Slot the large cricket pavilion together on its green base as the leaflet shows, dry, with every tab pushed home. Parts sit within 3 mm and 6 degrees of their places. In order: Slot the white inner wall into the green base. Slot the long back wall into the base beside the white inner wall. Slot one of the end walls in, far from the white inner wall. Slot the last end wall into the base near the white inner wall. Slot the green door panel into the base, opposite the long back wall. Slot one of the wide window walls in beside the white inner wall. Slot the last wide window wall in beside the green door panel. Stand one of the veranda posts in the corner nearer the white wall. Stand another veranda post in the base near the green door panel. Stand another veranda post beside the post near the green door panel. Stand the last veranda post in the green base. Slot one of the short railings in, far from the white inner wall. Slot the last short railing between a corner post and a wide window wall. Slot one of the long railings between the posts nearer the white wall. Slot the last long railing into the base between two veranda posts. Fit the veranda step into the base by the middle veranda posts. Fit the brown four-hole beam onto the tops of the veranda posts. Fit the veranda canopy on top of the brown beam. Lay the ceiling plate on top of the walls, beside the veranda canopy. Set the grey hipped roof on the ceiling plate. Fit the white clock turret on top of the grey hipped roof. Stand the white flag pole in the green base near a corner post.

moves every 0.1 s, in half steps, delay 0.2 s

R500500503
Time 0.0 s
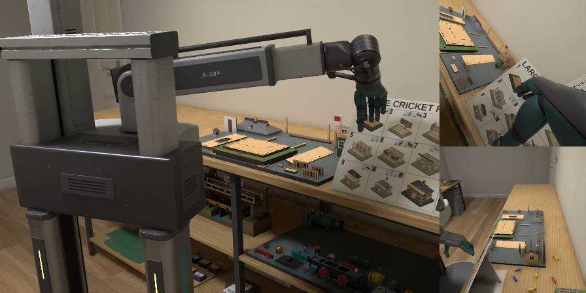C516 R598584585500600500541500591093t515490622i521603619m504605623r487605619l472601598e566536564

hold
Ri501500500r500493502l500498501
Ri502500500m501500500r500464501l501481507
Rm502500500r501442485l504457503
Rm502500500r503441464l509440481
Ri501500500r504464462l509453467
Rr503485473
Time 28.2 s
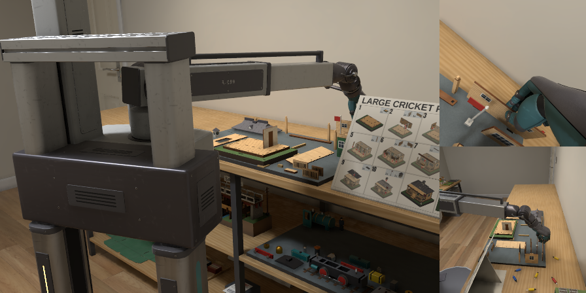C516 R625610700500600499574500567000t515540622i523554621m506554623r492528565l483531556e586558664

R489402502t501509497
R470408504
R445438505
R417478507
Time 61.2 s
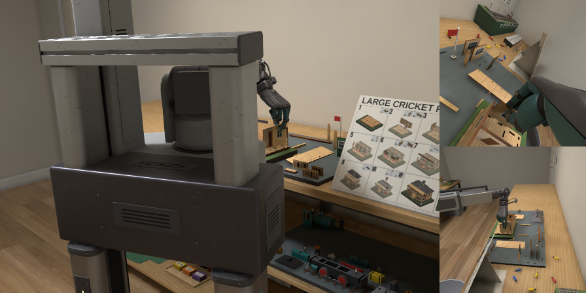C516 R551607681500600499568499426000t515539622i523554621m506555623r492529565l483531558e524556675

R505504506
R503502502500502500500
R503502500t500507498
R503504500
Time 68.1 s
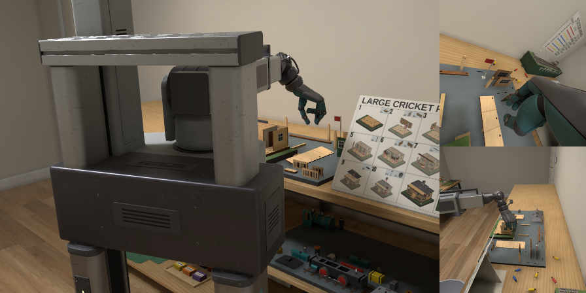C516 R580603676501600499600499500015t515533622i523562623m506562623r492531578l482532570e540551651

R540512492501464498500
R540512492501464498500
R540512492502466501500
R540512492500466503500
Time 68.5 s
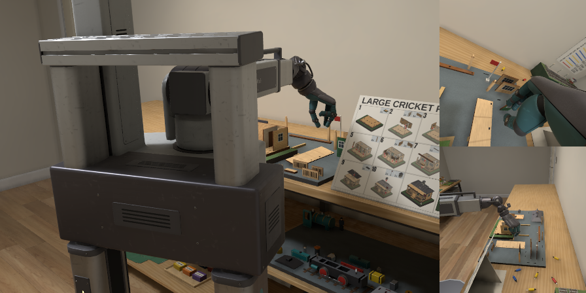C516 R588605674501600499596499527015t515533622i523562623m506562623r492531578l482532570e548554643

R540512492500464500500
R540510492501466498500
R537510492500470500500
R531510495500474500500
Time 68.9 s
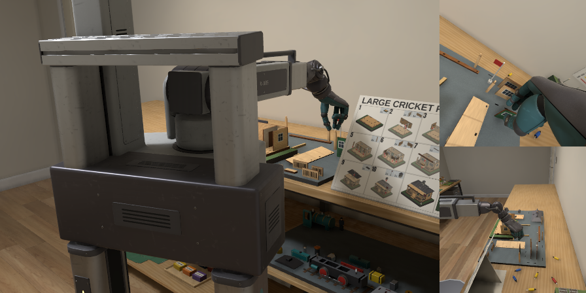C516 R597608673501600499586500551015t515533622i523562623m506562623r492531578l482532570e559555636

R522510496502480501500
R514512498502488501500
R508514499500494500500
R503510500
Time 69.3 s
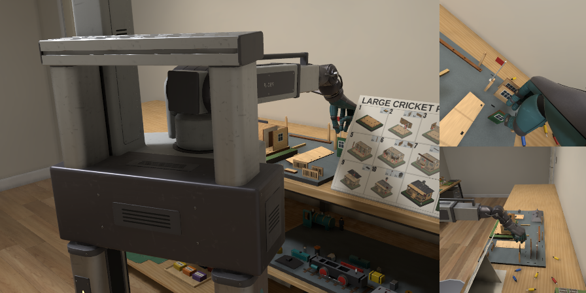C516 R603610671500600500575500566015t515533622i523562623m506562623r492531578l482532570e568557631

hold
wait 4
R499502502
hold
hold
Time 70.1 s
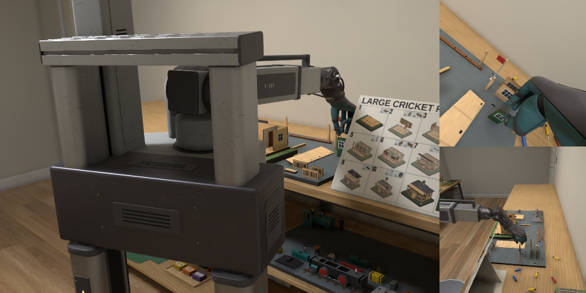C516 R603612671500600499574500567015t515533622i523562623m506562623r492531578l482532570e569559631

hold
R502508501
R500518500
R500524500
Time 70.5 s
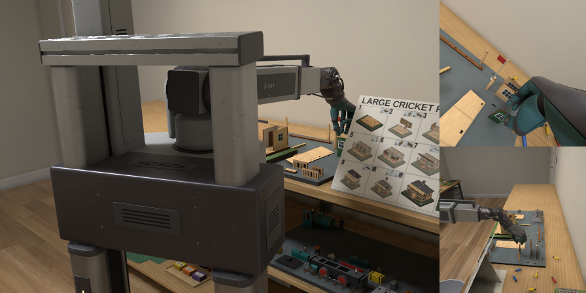C516 R603612671500600500574500567015t515533622i523562623m506562623r492531578l482532570e569559631

R499524502
R502520501
R502516501
hold
